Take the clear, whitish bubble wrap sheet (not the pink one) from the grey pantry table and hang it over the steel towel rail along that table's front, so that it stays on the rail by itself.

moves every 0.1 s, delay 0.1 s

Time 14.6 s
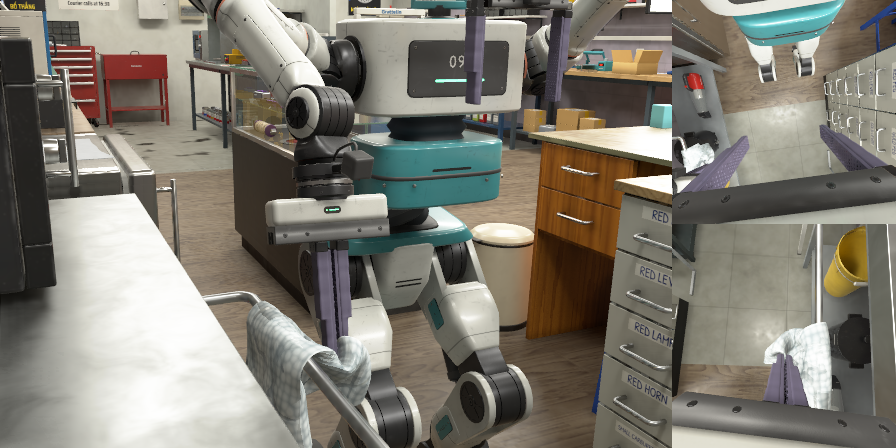C515 R501584426508596475405500469002e458478495 L563520505500600500591500540128e622465550

hold
hold
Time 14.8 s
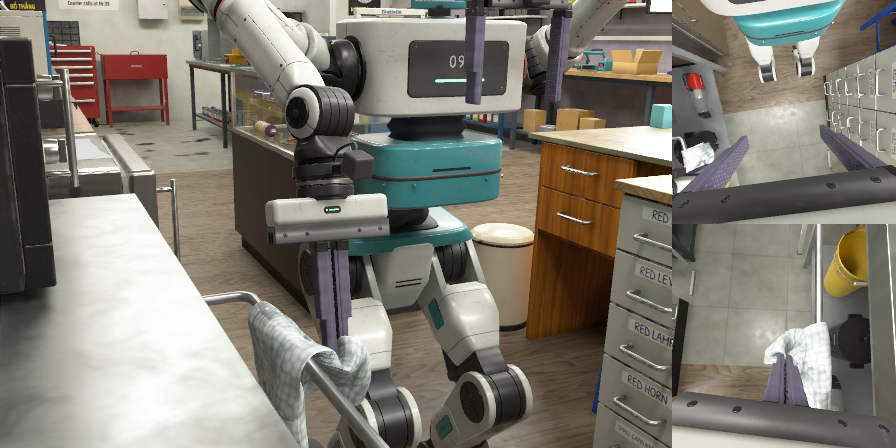C515 R501584426508596475405500469002e458478495 L563520505500600500591500540128e622465550

hold
hold
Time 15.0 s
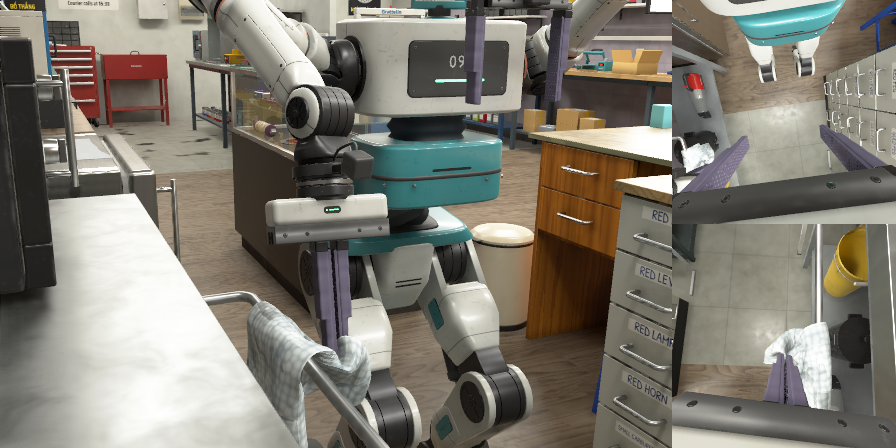C515 R501584426508596475405500469002e458478495 L563520505500600500591500540128e622465550

hold
hold
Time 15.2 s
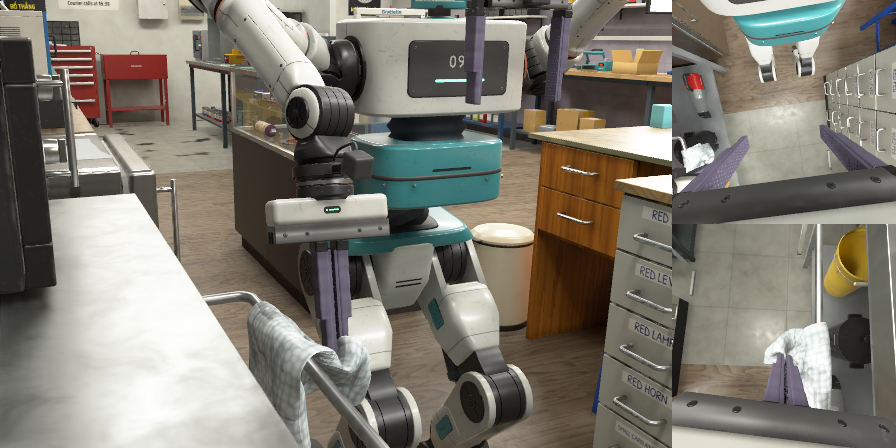C515 R501584426508596475405500469002e458478495 L563520505500600500591500540128e622465550

hold
hold
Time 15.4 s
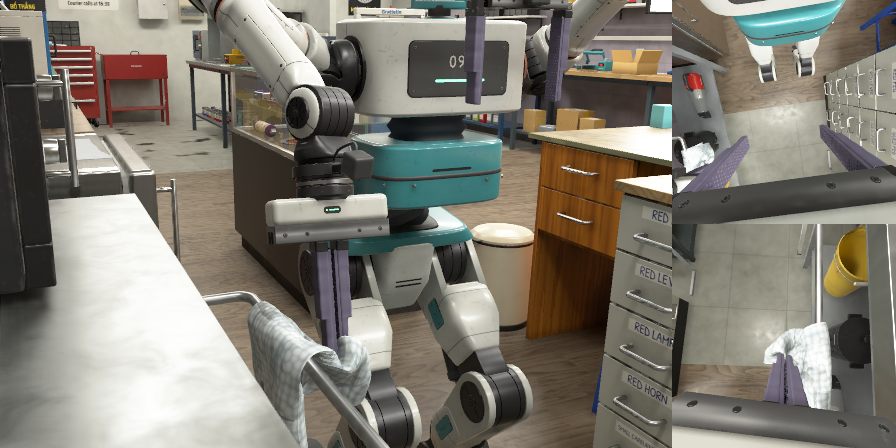C515 R501584426508596475405500469002e458478495 L563520505500600500591500540128e622465550

hold
R500500500500500500526
